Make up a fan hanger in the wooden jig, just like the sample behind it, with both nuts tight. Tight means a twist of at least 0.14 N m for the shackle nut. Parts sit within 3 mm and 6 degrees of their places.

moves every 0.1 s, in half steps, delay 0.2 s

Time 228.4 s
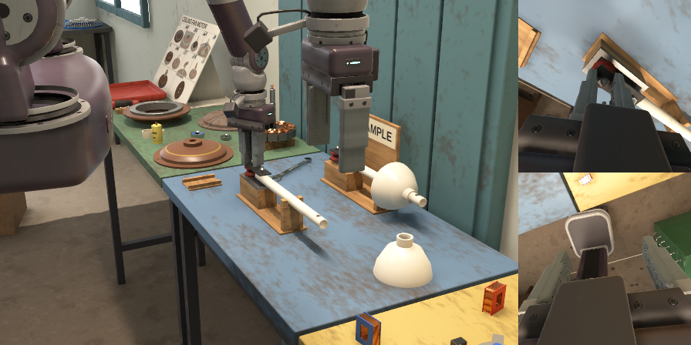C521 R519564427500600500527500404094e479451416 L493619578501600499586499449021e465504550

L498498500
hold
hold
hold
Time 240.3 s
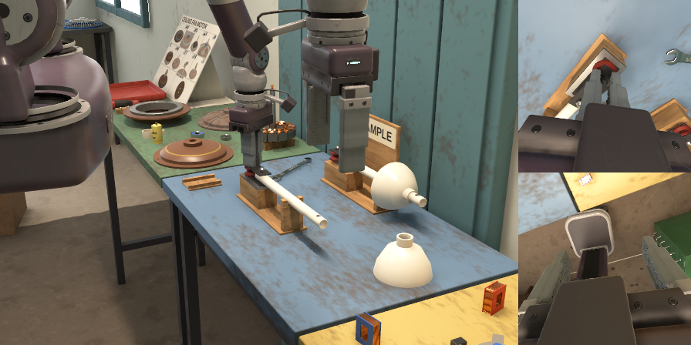C521 R519564427500600500527500404094e479451416 L493619578500600500560500580013e465504549

L498498498500514500500
L498498498500510500500
L498498498500510500500
L498498498500510500500
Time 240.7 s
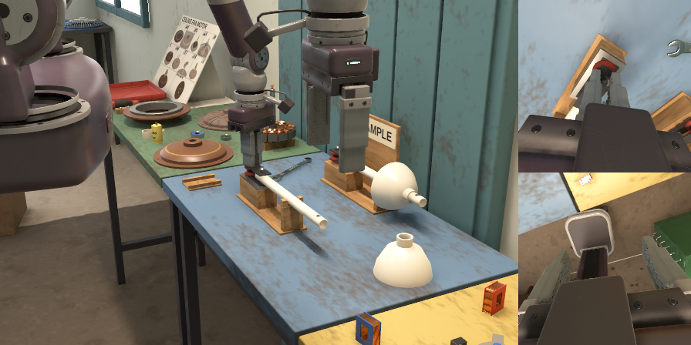C521 R519564427500600500527500404094e479451416 L493619578500600500569500573013e465504549

L498498498500510500500
L498498498500510500500
L498498498500508500500
L498498500500508500500
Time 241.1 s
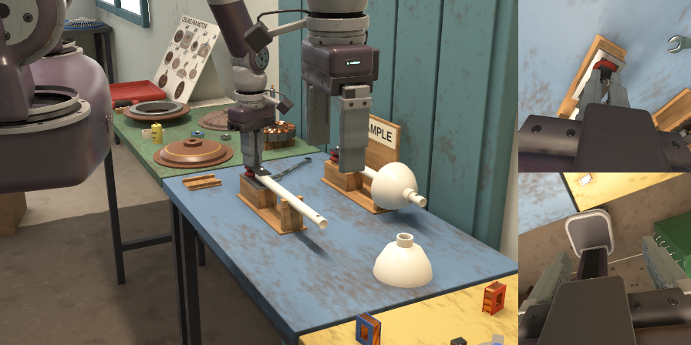C521 R519564427500600500527500404094e479451416 L493619578500600500573500568013e465504549

L498498498500498500500
hold
hold
hold
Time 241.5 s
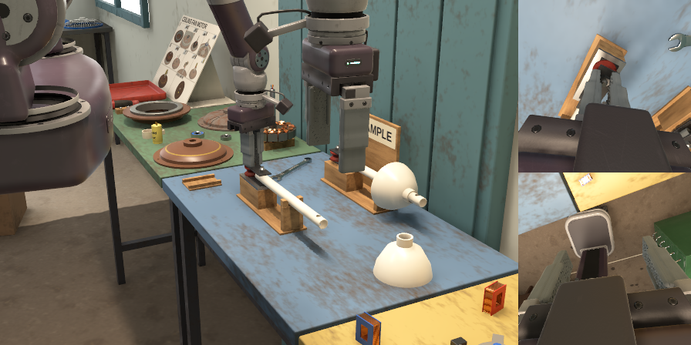C521 R519564427500600500527500404094e479451416 L493619578500600500574500567013e465504549

hold
L498498498500500500515
L498498498500500500508
hold
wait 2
